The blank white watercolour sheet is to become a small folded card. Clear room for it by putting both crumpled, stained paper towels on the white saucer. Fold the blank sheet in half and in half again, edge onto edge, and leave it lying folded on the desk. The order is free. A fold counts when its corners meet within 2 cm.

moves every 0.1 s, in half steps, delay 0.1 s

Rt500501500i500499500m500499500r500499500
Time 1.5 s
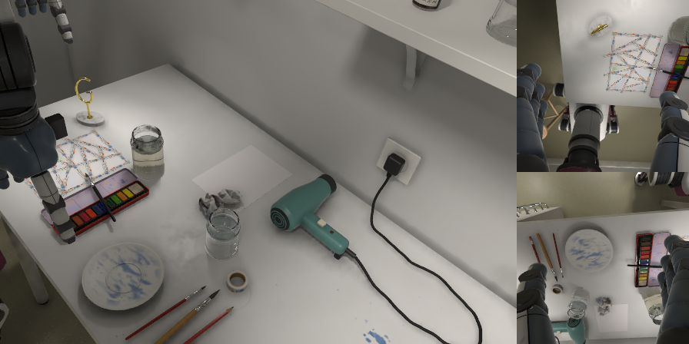C543 R435626356500600500428500570126t500425645i523574647m500574647r477574647e396535417 L402612468500600500571500430126t500576645i523426647m500426647r477426647e329547498

R510504510t500509500i500491500m500491500r500491500
R526510526t500512500i500488500m500488500r500488500
R548518546t500511500i500489500m500489500r500489500
R569524563t500508499i500490499m500490499r500490499
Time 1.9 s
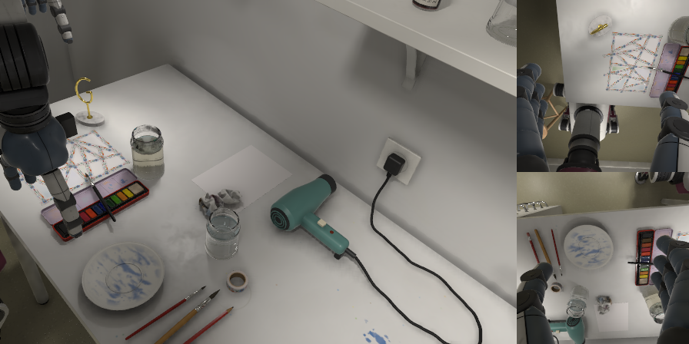C543 R440628361500600500428500570109t500435646i523562647m500562647r477562647e397538420 L402612468500600500571500430126t500576645i523426647m500426647r477426647e329547498

R582528575500498500500t500507499i500489499m500489499r500489499
R591530583t500506500i500489500m500489500r500489500
R595532588t500507500i500488500m500488500r500488500
R595532588t500507500i500494500m500494500r500494500
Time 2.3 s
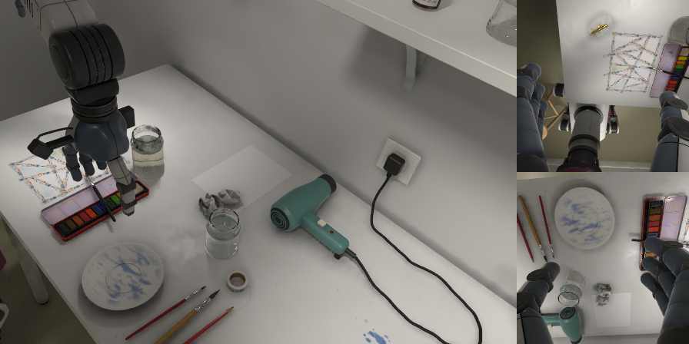C543 R459634378499600499428500569090t500442645i523549647m500549647r477549647e402548425 L402612468500600500571500430126t500576645i523426647m500426647r477426647e329547498

R593532587t500508500i500495500m500495500r500495500
R593534587502498497500t500509500
R595534588t500501500i500497500m500497500r500497500
R596532586t500513500i500491500m500491500r500491500
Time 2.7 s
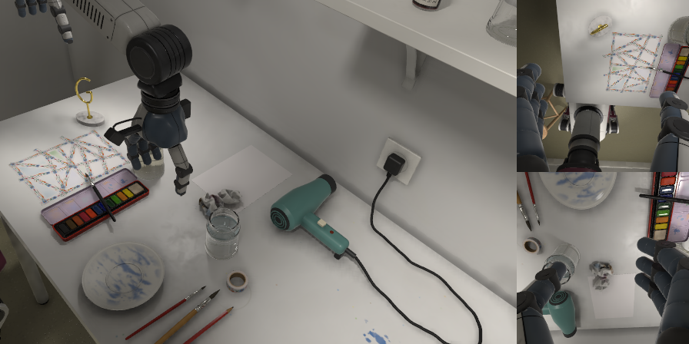C543 R478641396499600499427500569077t500450645i523545647m500545647r477545647e409559427 L402612468500600500571500430126t500576645i523426647m500426647r477426647e329547498

R587528578t500504499i500499500m500499500r500499500
R575526567501498498500t500505500i500498500m500498500r500498500
R557520552t500500499i500504500m500504500r500504500
R538512534
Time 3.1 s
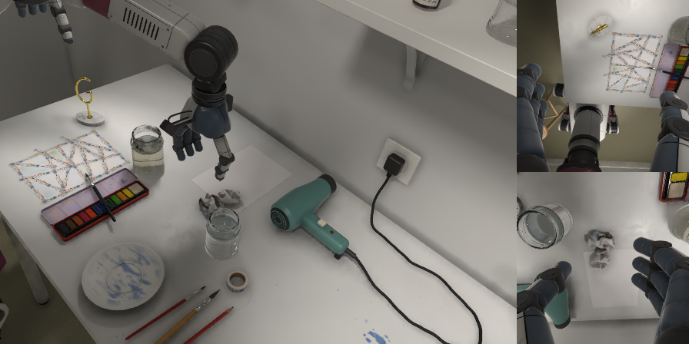C543 R494647411499600499427500568070t500455645i523542647m500542647r477542647e418569425 L403612468500600500571500430126t500576645i523426647m500426647r477426647e329547498

R519506518
Ri500501500m500501500r500501500
R503500502
R503500500
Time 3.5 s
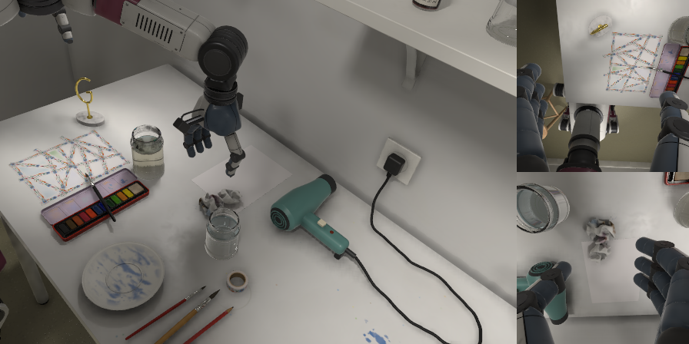C543 R496647413500600500427500568071t500455645i523544647m500544647r477544647e420570424 L402612468500600500571500430126t500576645i523426647m500426647r477426647e329547498

hold
hold
hold
R500510500 L502510501e505512506
R500530500499500502500e505530518 L503528502499500502500e512536521
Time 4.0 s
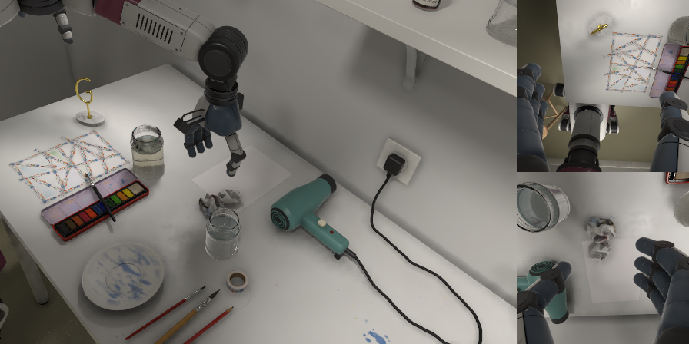C543 R496648413500600500427500568071t500455645i523544647m500544647r477544647e420571424 L403612468500600500571500430126t500576645i523426647m500426647r477426647e330548499

R502552501498500503500e509554533 L504548505498500503500e519560535
R502562504e510562541 L505560506498500503500e522568542
R500558503e509558540 L502556501e520564541
R500542497e508546535 L497544498e516552533
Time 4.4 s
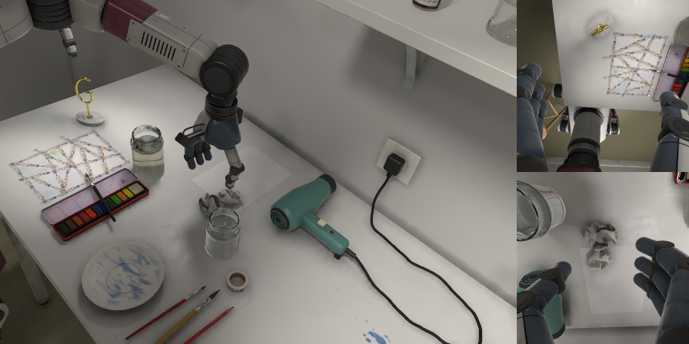C543 R496659413498600499427500568071t500455645i523544647m500544647r477544647e422583432 L403623469498600498571500430126t500576645i523426647m500426647r477426647e334561507

R500530497e507536532 L495532497501500498500e514542529
R500516500501500498500e504530532 L497518498502500497500e512536525
R500498503502500497500e500512522 L498502499e507518515
R500488500 L498492496501500498500e500502503
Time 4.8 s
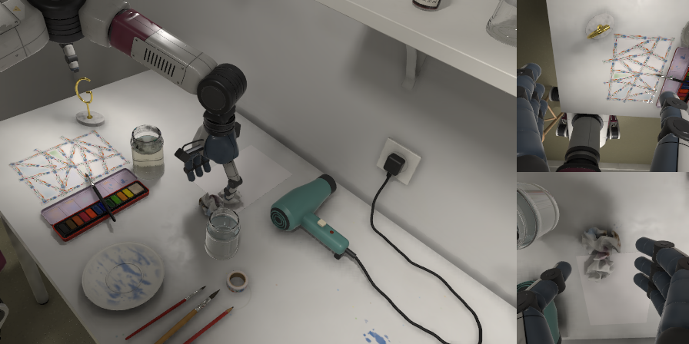C543 R496665413499600499427500568071t500455645i523544647m500544647r477544647e423589438 L403629468500600500572500430126t500576645i523426647m500426647r477426647e336569512

hold
hold
R500510503
hold
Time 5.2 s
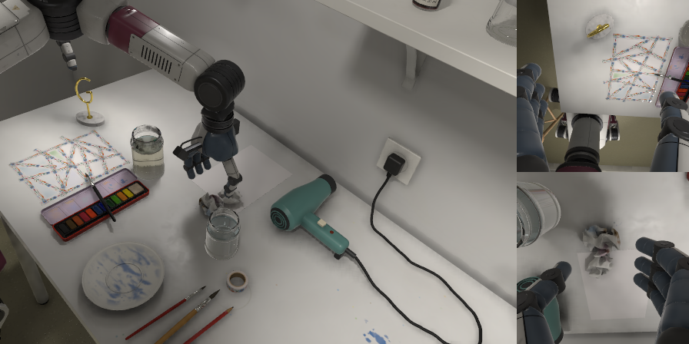C543 R496664413500600500427500568071t500455645i523544647m500544647r477544647e422588438 L403628468500600500572500430126t500576645i523426647m500426647r477426647e336568512

R498512499
R500540497
R500566497499500502500
R500576497
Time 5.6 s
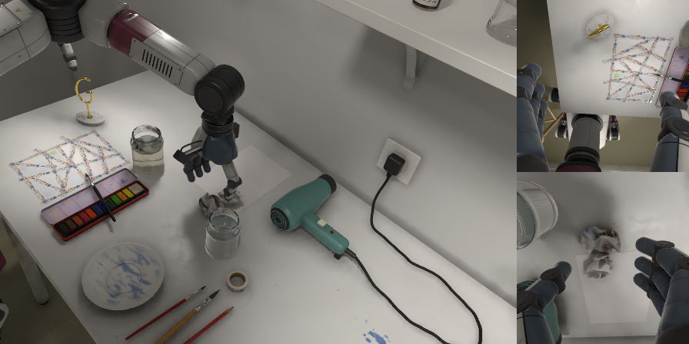C543 R496669413500600500427500568071t500455645i523544647m500544647r477544647e424592438 L402628468500600500571500430126t500576645i523426647m500426647r477426647e336568512

R498566496
R500548497
R500528500
R500510500500500500500
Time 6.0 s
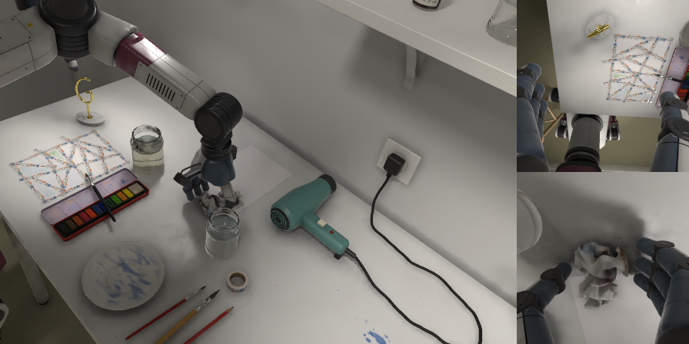C543 R496681412500600500427500568071t500455645i523544647m500544647r477544647e425597438 L403628468500600500571500430126t500576645i523426647m500426647r477426647e336568512

R498504499
hold
hold
Rt500506500i500495500m500495500r500495500
Rt500512500i500488500m500488500r500488500
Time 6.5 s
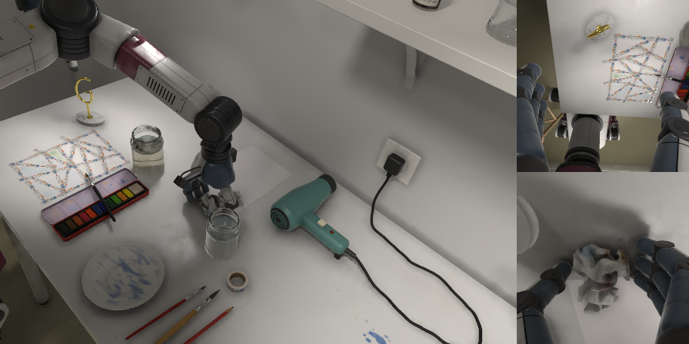C543 R496681412500600500427500568070t500455645i523543647m500544647r477544646e426597438 L402628468500600500571500430126t500576645i523426647m500426647r477426647e336568512

Rt500512500i500488500m500488500r500488500
Rt500512500i500488500m500488500r500488500
Rt500512500i500488500m500488500r500488500
Rt500511500i500488500m500488500r500489500
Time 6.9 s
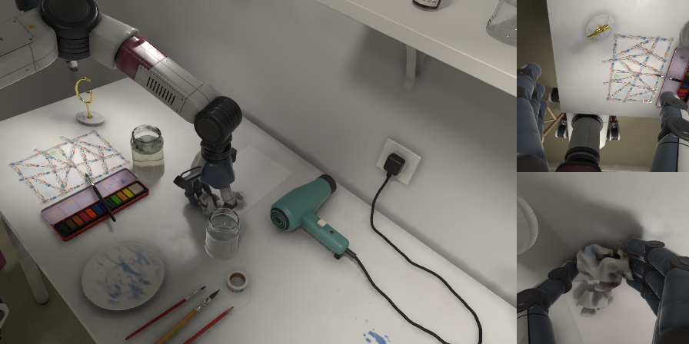C543 R496681412499600500427499568047t500467645i523532647m500532647r477532646e426597438 L402628468500600500571500430126t500576645i523426647m500426647r477426647e336568512

Rt500512500i500488500m500488500r500489500
Rt500508500i500493500
Rt500504499i500498499m500498499r500498500
Rt500508498i500496499m500496499r500496500
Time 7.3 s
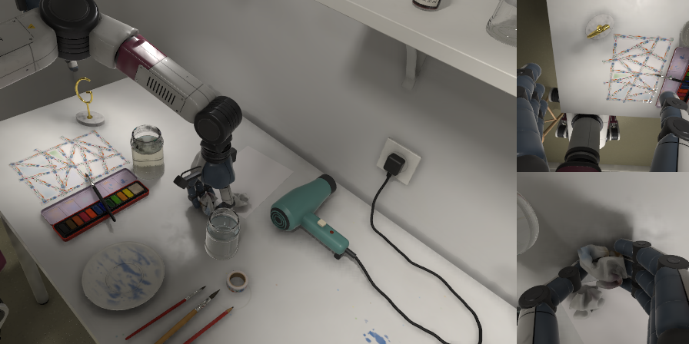C543 R496681412500600500427500568025t500478645i523520647m500520647r477521646e425597438 L402628468500600500571500430126t500576645i523426647m500426647r477426647e336568512

Rt500511497i500494499m500494499r500495499
Ri500494499
Rt500507498i500495499m500495499r500496499
Rt500505498i500496499m500496499r500496499
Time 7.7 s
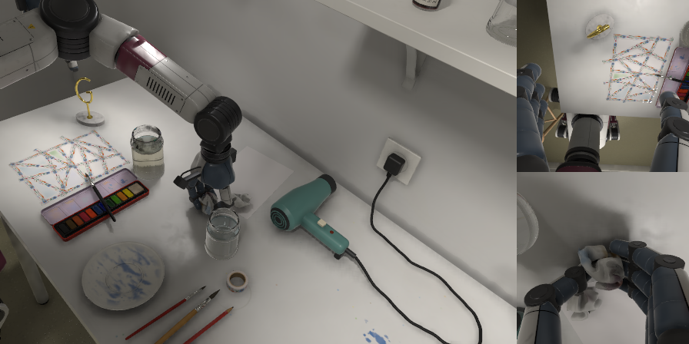C543 R496682412500600500427500568011t500487642i523515645m500516646r477516645e425598438 L402628468500600500571500430126t500576645i523426647m500426647r477426647e336568512

Rt500504499i500496499
Rm500497499r500497500
Ri500498500m500498500
R500486500
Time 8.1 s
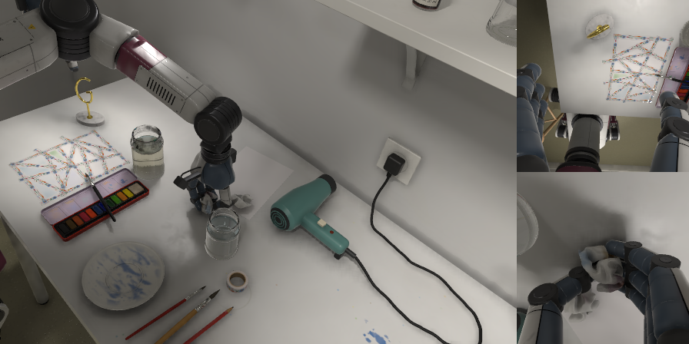C543 R496682412500600500427500568004t500490641i523511645m500513645r477513645e425598438 L403628468500600500571500430126t500576645i523426647m500426647r477426647e336568512

R500462500t500499501i500500501r500500501 L500500500
R498432496t500497502i500501501m500500501r500501501
R494408491m500501501
R477410470t500497502
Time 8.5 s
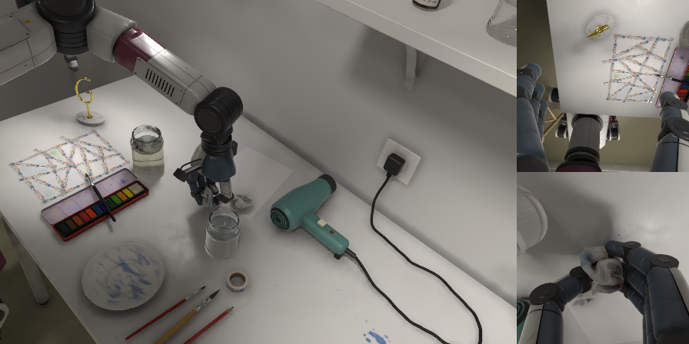C543 R496672411500600500427500568005t500489642i523512646m500512646r477513645e423591438 L403628468500600500571500430126t500576645i523426647m500426647r477426647e336568512

R454430441
R435460418t500498501
R423482407t500498501r500501501
R421496401i500501501
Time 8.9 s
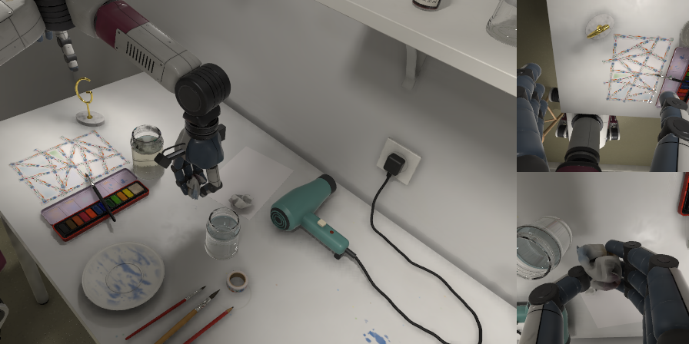C543 R483659396500600500427500568008t500487644i523512646m500513646r477513646e418581438 L402628468500600500571500430126t500576645i523426647m500426647r477426647e336568512

R419502399
R419502399
R417502398
R423514405
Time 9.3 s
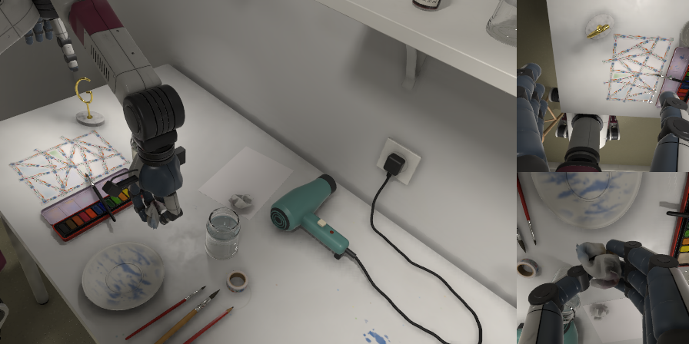C543 R468659378500600500427500568009t500486644i523513647m500513646r477514647e420574434 L402628468500600500571500430126t500576645i523426647m500426647r477426647e336568512

R432534416
R449558437
R470576462
R487574484
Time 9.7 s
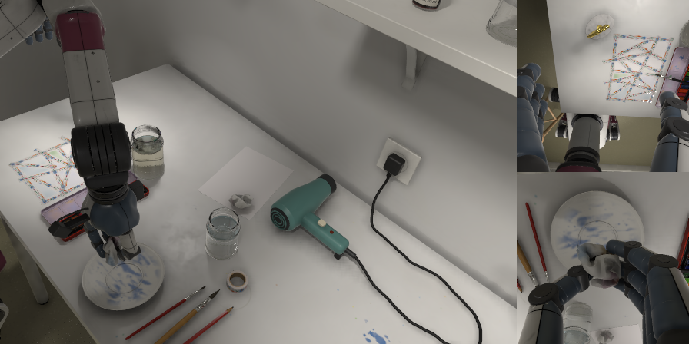C543 R456669361500600500427500568009t500486644i523513647m500513646r477514647e428576427 L402628468500600500571500430126t500576645i523426647m500426647r477426647e336568512

R495558494
R498534499
hold
hold
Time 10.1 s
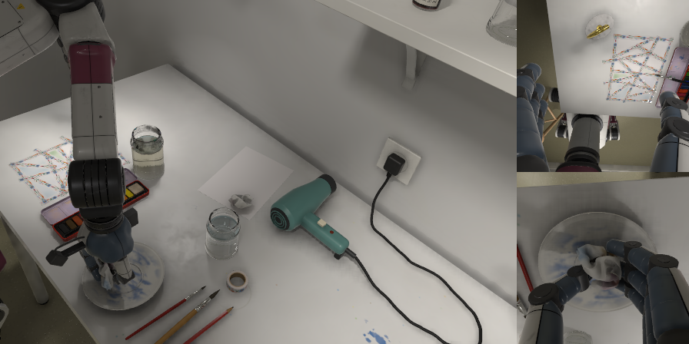C543 R455678361500600500427500568009t500486644i523513647m500513646r477514647e432580426 L403628468500600500571500430126t500576645i523426647m500426647r477426647e336568512

hold
Rt500496501i500503500m500504501r500503500
Rt500484502i500515501m500516502r500515501
Rt500472501i500526501m500523502r500526501
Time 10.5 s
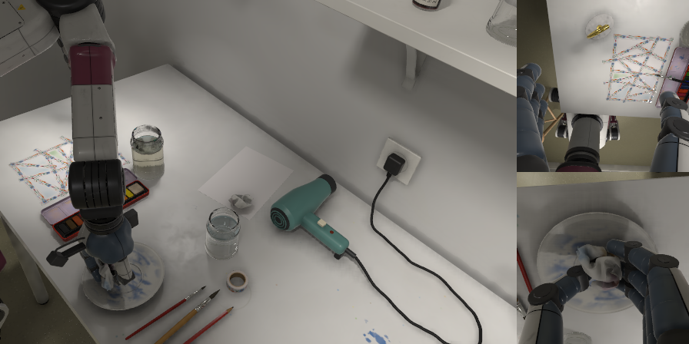C543 R455678361500600500427500568024t500479646i523520647m500521647r477522647e432580426 L403628468500600500571500430126t500576645i523426647m500426647r477426647e336568512

Rt500472500i500523500m500523500r500526500
Ri500519499m500519499
Ri500515499
Rt500495499i500512499
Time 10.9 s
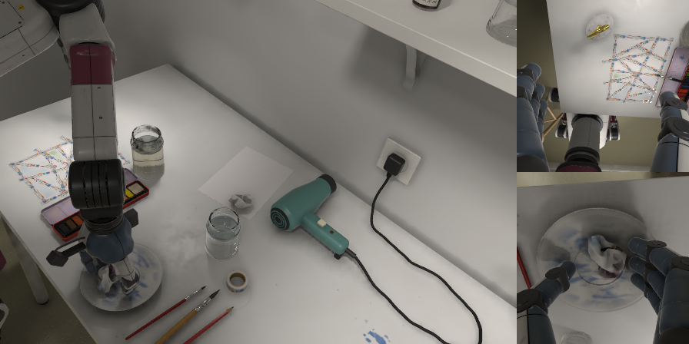C543 R455678361500600500427500568067t500457646i523540647m500541647r477543647e431580426 L403628468500600500571500430126t500576645i523426647m500426647r477426647e336568512

Ri500509499
Ri500507499
hold
R500500500i500503500
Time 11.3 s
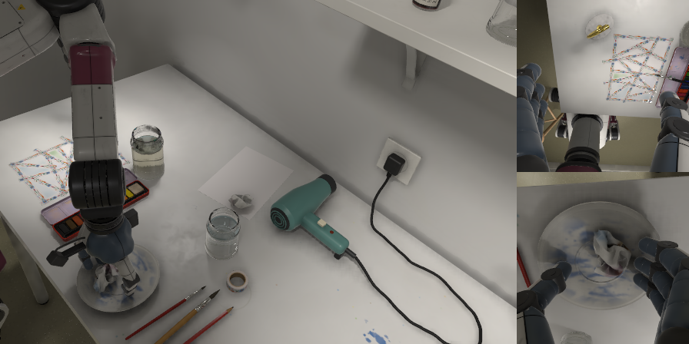C543 R455678361500600500427500568071t500455645i523548646m500543647r477544647e432580426 L403628468500600500571500430126t500576645i523426647m500426647r477426647e336568512

R500498500i500501500
Ri500500501
R500496500i500497501
R500482500i500496501
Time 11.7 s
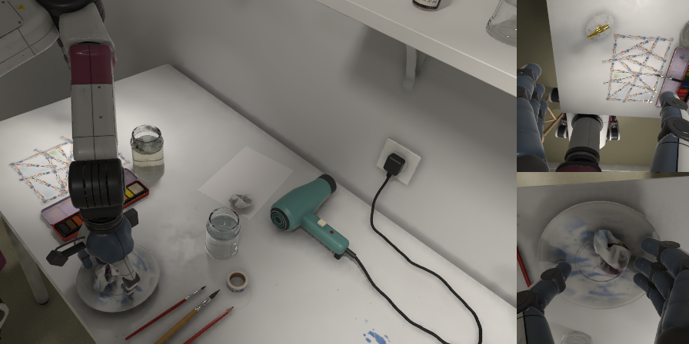C543 R455677361500600500427500568071t500455645i523548646m500543647r477544647e431580426 L403628468500600500571500430126t500576645i523426647m500426647r477426647e336568512

R500458500i500496500
R505432506
R516414519
R537422541
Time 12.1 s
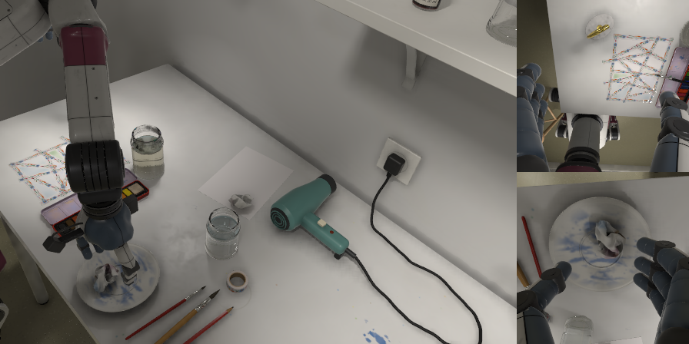C543 R456664362500600500427500568071t500455645i523544646m500544647r477544647e425573428 L402628468500600500571500430126t500576645i523426647m500426647r477426647e336568512

R561446567
R579474587
R583492594
R584498596
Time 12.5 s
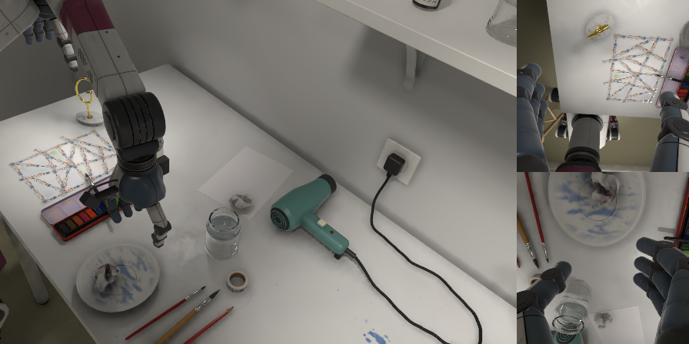C543 R471657379499600499427500568071t500455645i523544646m500544647r477544647e419575435 L403628468500600500571500430126t500576645i523426647m500426647r477426647e336568512

R586500597
R586502597
R586504597
R586502597
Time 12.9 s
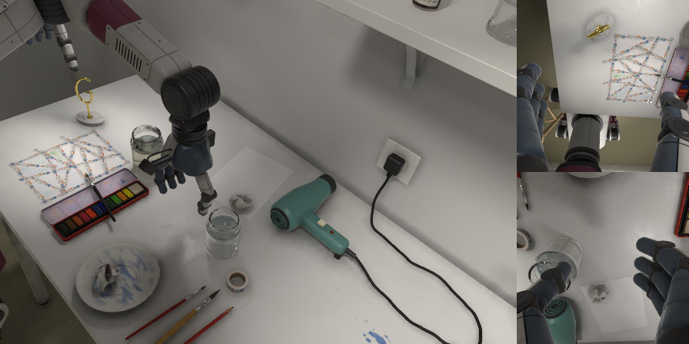C543 R491656402499600499427500568071t500455645i523544646m500544647r477544647e421581436 L402628468500600500571500430126t500576645i523426647m500426647r477426647e336568512

R586502597
R577518588
R564542572504500498500
R543556547
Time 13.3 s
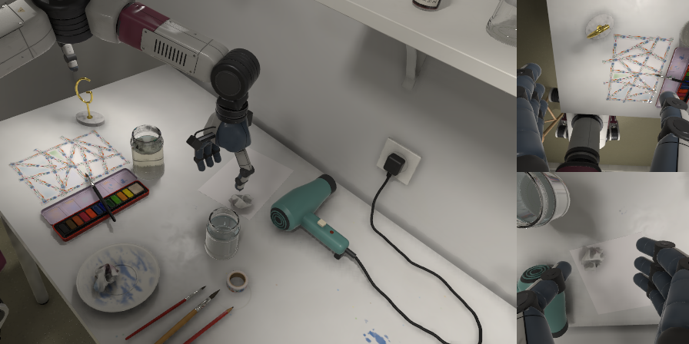C543 R506662418499600499427500568071t500455645i523544646m500544647r477544647e428590434 L403628468500600500571500430126t500576645i523426647m500426647r477426647e336568512

R521554522
R507538507
R502518501
hold
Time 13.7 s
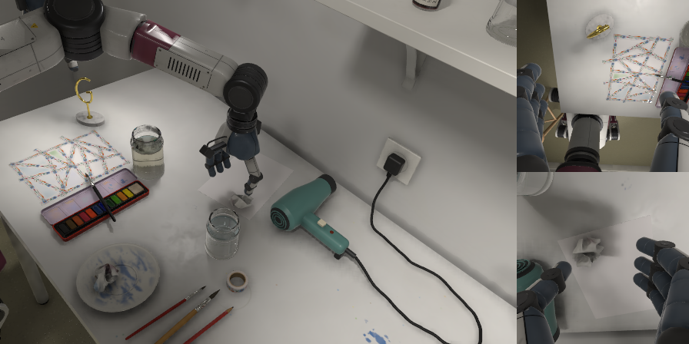C543 R507668420500600500427500568071t500455645i523544646m500544647r477544647e430594433 L403628468500600500571500430126t500576645i523426647m500426647r477426647e336568512

hold
R502502497
R514512488
R524524480
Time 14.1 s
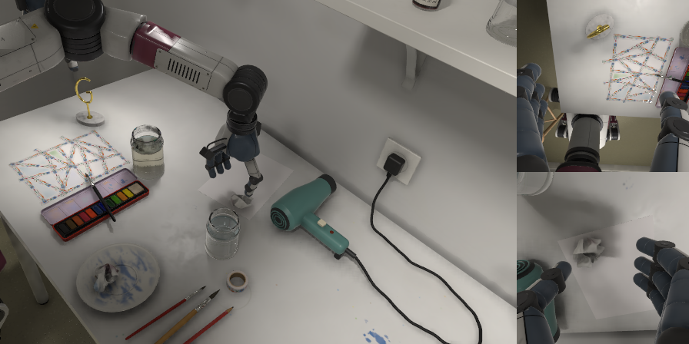C543 R509670418500600500427500568071t500455645i523544646m500544647r477544647e432595432 L402628468500600500571500430126t500576645i523426647m500426647r477426647e336568512

R521540483
R513550492
R504544498
R500530500
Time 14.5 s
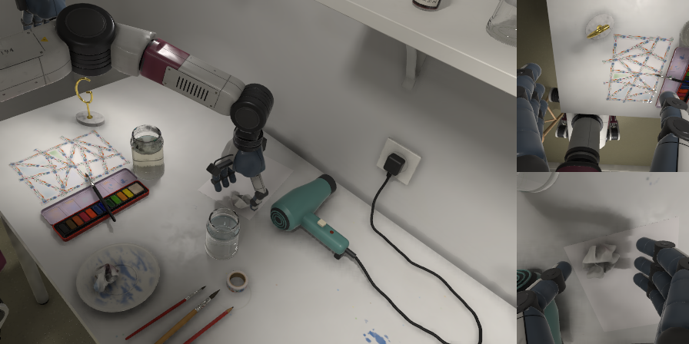C543 R511679417499600500427499568071t500455645i523544646m500544647r477544647e435601429 L403628468500600500571500430126t500576645i523426647m500426647r477426647e336568512

R500516500
R500506500
hold
hold
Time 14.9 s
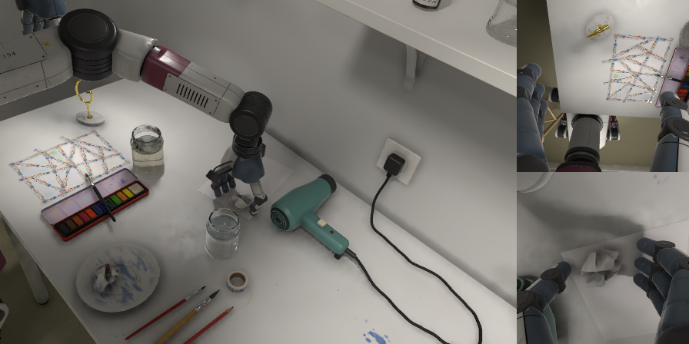C543 R511680417500600500427500568071t500455645i523544646m500544647r477544647e435602429 L402628468500600500571500430126t500576645i523426647m500426647r477426647e336568512

hold
Rt500508500i500491500m500492500r500492500
Rt500512500i500488500m500488500r500488500
Rt500512500i500488500m500488500r500488500
Rt500512500i500488500m500488500r500488500
Rt500512500i500488500m500488500r500487500
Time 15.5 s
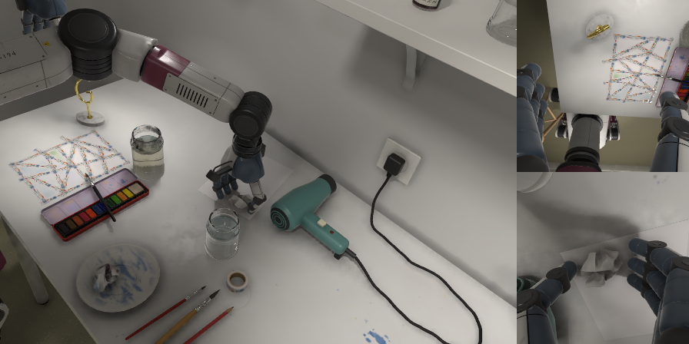C543 R511680417500600500427500568050t500465645i523533646m500533647r477533647e435602429 L403628468500600500571500430126t500576645i523426647m500426647r477426647e336568512

Rt500512500i500488500m500488500r500487500
Rt500512500i500488500m500488500r500488500
Rt500505500i500495500m500494500r500494500
Rt500505500i500495500m500495500r500496500
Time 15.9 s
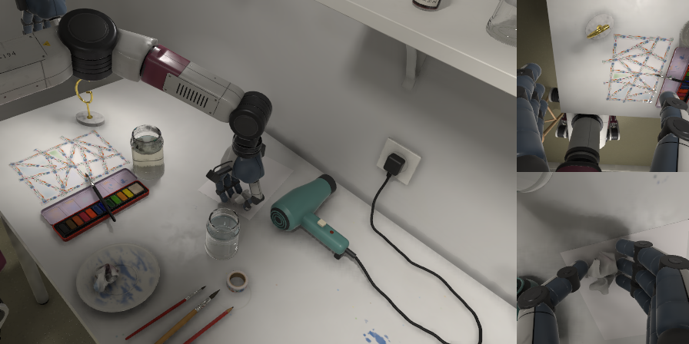C543 R511680417500600500427500568023t500478645i523519647m500518647r477518647e435602429 L403628468500600500571500430126t500576645i523426647m500426647r477426647e336568512

Rt500503499i500499500m500498499r500498499
Rt500507498i500497499m500496499r500496499
Rt500510496i500495498m500494498r500494498
Rt500510496i500495498r500494498
